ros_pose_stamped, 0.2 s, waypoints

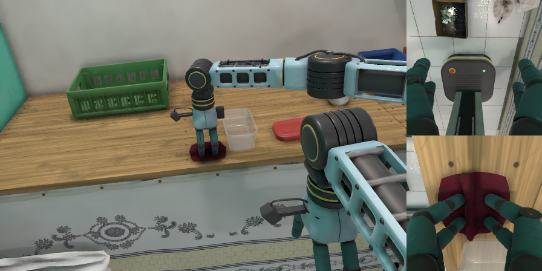R 549 -548 15, 0 0 -100, 2 -100 0, 26, tips 19 -20 131, 19 22 131, -19 22 131, -19 -21 131. L 408 -45 121, 0 0 -100, 0 -100 0, 112, tips 19 66 131, 19 -66 131, -19 -66 131, -19 66 131. Camera 571 305 581, -1 -85 -52, -99 7 -9
right_pose: {position: {x: 0.5486, y: -0.5479, z: 0.0151}, orientation: {x: -1.000, y: -0.008, z: -0.001, w: 0.001}}
right_gripper: {position: 0.0256}
right_thumb: {thumb_x: 0.0187, thumb_y: -0.0200, thumb_z: 0.1308}
right_index: {index_x: 0.0186, index_y: 0.0218, index_z: 0.1307}
right_middle: {middle_x: -0.0186, middle_y: 0.0223, middle_z: 0.1306}
right_ring: {ring_x: -0.0186, ring_y: -0.0210, ring_z: 0.1308}
left_pose: {position: {x: 0.4085, y: -0.0451, z: 0.1206}, orientation: {x: -1.000, y: 0.000, z: 0.001, w: 0.001}}
left_gripper: {position: 0.1117}
left_thumb: {thumb_x: 0.0186, thumb_y: 0.0661, thumb_z: 0.1310}
left_index: {index_x: 0.0186, index_y: -0.0661, index_z: 0.1310}
left_middle: {middle_x: -0.0186, middle_y: -0.0661, middle_z: 0.1310}
left_ring: {ring_x: -0.0186, ring_y: 0.0661, ring_z: 0.1310}

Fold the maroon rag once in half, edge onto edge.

right_pose: {position: {x: 0.5483, y: -0.5485, z: 0.0118}, orientation: {x: -1.000, y: -0.008, z: 0.000, w: 0.000}}
right_gripper: {position: 0.0191}
right_thumb: {thumb_x: 0.0187, thumb_y: -0.0160, thumb_z: 0.1308}
right_index: {index_x: 0.0186, index_y: 0.0189, index_z: 0.1307}
right_middle: {middle_x: -0.0186, middle_y: 0.0208, middle_z: 0.1306}
right_ring: {ring_x: -0.0186, ring_y: -0.0171, ring_z: 0.1308}
left_pose: {position: {x: 0.4089, y: -0.0453, z: 0.1204}, orientation: {x: -1.000, y: -0.001, z: 0.000, w: 0.001}}
